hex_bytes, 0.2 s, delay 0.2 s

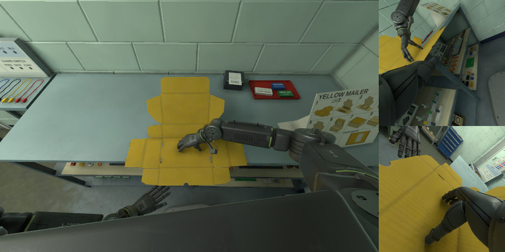R 1 647 289, -4 100 0, -100 -4 -1, 81, tips 12 -12 103, 18 89 104, 3 89 104, -11 90 102, -23 86 87. L -151 712 57, 16 98 14, -74 21 -64, 25, tips 46 -88 62, 23 -121 82, 4 -129 86, -15 -121 82, -34 -103 72. Base. Head -7 56. Camera 1459, 0 83 55, 100 0 0

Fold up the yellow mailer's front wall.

8008008008008008000008008008008008008008008008008008008008008008008347306E08057D5721B2D800800800800800800800800800800800800800800800800800800800800
